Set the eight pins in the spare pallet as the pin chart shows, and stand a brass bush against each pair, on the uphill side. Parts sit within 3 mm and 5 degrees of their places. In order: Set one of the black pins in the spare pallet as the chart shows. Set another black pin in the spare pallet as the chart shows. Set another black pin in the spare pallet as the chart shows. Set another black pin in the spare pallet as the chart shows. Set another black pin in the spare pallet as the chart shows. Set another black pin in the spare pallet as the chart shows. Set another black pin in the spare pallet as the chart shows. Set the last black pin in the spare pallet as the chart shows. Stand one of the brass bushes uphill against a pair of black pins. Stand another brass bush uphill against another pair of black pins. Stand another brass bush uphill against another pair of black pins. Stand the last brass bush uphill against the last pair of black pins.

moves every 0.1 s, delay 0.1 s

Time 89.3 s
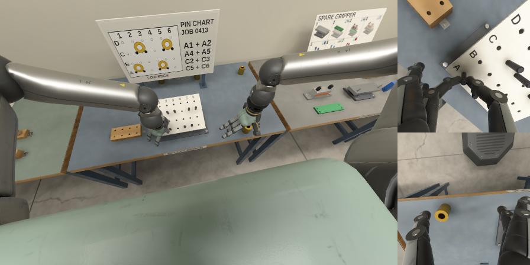C560 R553640334500600500402500480126t500424645i523600631m500574647r477600631e616535315 L455648339489593534555477580006t500512644i523420644m500489646r477422646e401541303

R519505519t500510500m500491500 Lt500501500m500499500
R526506527500499500500t500510500m500490500
R529509529t500509500m500490500e509511493 Lt500501500
R526514525t500508500m500489500e506515496 Lm500500499
R518518517t500506499m500489499e499511502 Lt500505500i500499499m500495500r500498499
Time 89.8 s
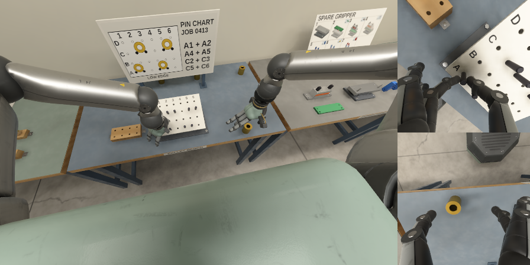C560 R564643346500600499402500479106t500437646i523600632m500561647r477600632e620538311 L455648339489593534555477580010t500514644i523420644m500487646r477422646e401541303

R507518508t500506499m500489499e496509505 Lt500510500i500488493m500491500r500487493
R501513501t500506500m500489500e498509503 Lt500508500i500486492m500491500r500483489
R499505498t500507500m500495500 Li500487491m500495500r500484489
R499500499t500508500m500496501 L500494496i500489492r500487490
Rt500509500m500498500 L501484493i500491493
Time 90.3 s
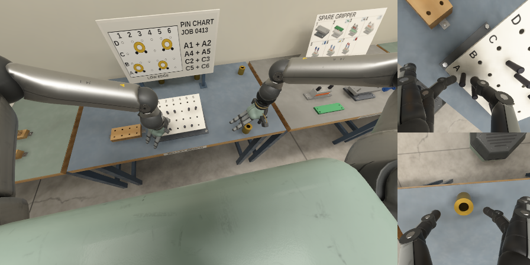C560 R569651350500600499402500479082t500445645i523600632m500545647r477600632e620543311 L455648339489593534555477580027t500522645i523407637m500478646r477407637e401541303

Rt500501500i500503498m500494500r500503498 L495476494i500493494r500494496
Rt500510500i500500499m500478497r500500499 L485470498
Rt500500499i500502498m500501500r500502498 L474468501
Rt500503499i500502498m500506500r500502498 L465469505i500496496r500499499
Rt500502500m500510501 L462472508i500496496
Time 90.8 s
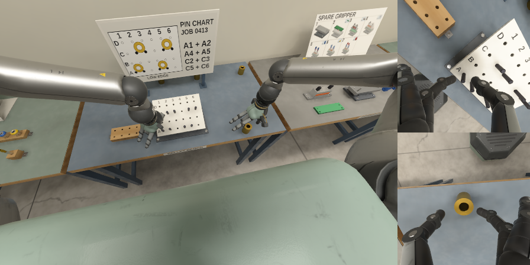C560 R569651351500600500402500479060t500454645i523600631m500532646r477600631e620543311 L449635337489593534555477580028t500523645i523401632m500478646r477398630e394533298

Rt500502500m500505500 L462473509
Rm500502500 L462473510e476486473
L460473510e478487472
L461474509
L460473510
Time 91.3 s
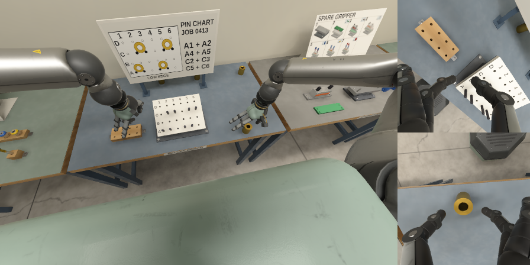C560 R569651351500600500402500479070t500455645i523602629m500543646r477602629e620543311 L426619343490593534555477580028t500523645i523401632m500478646r477397629e376524278

L464474510
L467477509
L472480507
L480485504
L487491502
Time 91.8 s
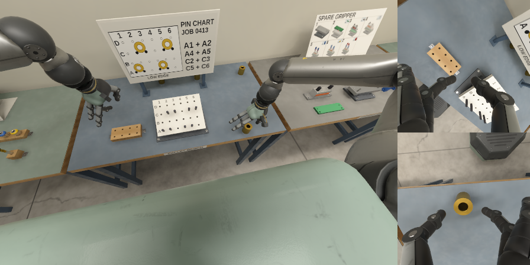C560 R569651351500600500402500479070t500455645i523602629m500543646r477602629e620543312 L410607348490593534555477580028t500523645i523401632m500478646r477397629e371523270

L495496501
hold
hold
hold
R500508499t500503500m500496500
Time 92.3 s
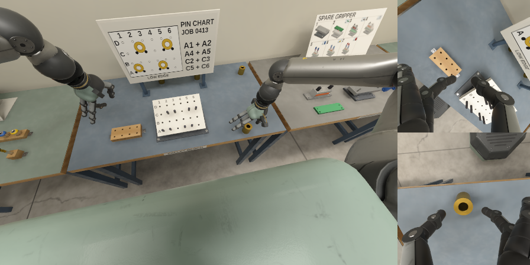C560 R569651351500600500402500479070t500455645i523602629m500543646r477602629e620543312 L406605349490593534555477580028t500523645i523401632m500478646r477397629e370522268

R501516499t500507500m500493500
R501517498t500510500m500490500
R500514498t500512500m500489500
R499507499t500512500m500488500
Rt500512500m500488500 L500499498
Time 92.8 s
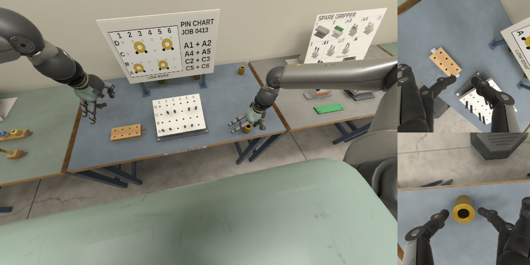C560 R570659350500600499402500479049t500465645i523602629m500532647r477602629e619546313 L406605349490593534555477580028t500523645i523401632m500478646r477397629e370522268

R500499499t500503499m500496499
Rt500512496i500497503m500482494r500497503
Rt500523492i500494505m500466485r500494505
Rt500530488i500494505m500457478r500494505
Ri500494505r500494505
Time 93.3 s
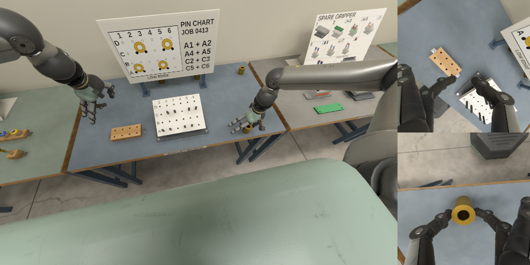C560 R569659350500600500402500479037t500471644i523599632m500526646r477599632e619546313 L406605349490593534555477580028t500523645i523401632m500478646r477397629e370522268

Rt500530488i500494505m500457478r500494505
Ri500493505r500493505
R499497499i500493505r500493505
R498487499
R494476499501500500500i500495503r500495503
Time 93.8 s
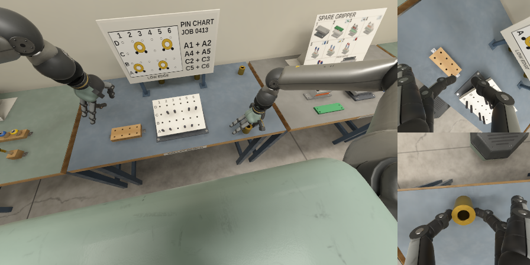C560 R569659350500600500402500479037t500472644i523590639m500526646r477590639e619546313 L406605349490593534555477580028t500523645i523401632m500478646r477397629e370522268

R479474499502500500500
R463476498502500500500
R454478498503500501500i500497501r500497501e475489521
R452480498503500501500
R452481496503500501500i500497501r500497501
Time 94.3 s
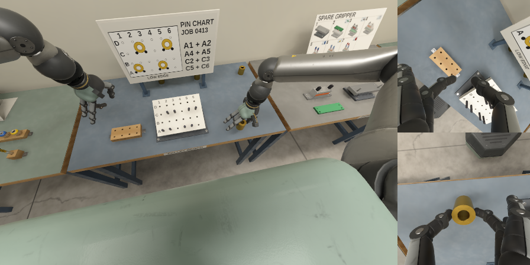C560 R553647350499600504402500479037t500472644i523584643m500526646r477584642e611541320 L406606349490593534555477580028t500523645i523401632m500478646r477397629e370522268

R452481494503500501500i500496502r500496502
R452481495503500501500i500495502r500495502
R452481495503500501500e460491520
R453484496503500500500e460489518
R453485496503500501500e457493516
